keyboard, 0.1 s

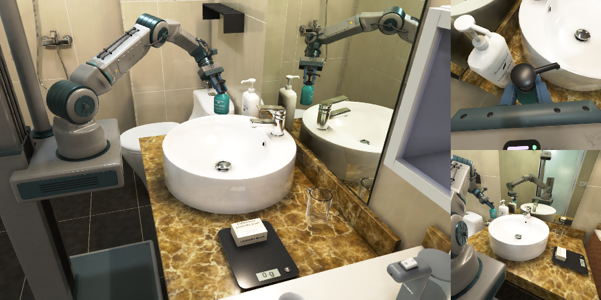R -9 515 1428, 52 71 -48, -68 1 -74, 28. Camera 730, 1 50 87, 100 -1 0

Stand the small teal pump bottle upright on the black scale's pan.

> r11 s2 x28
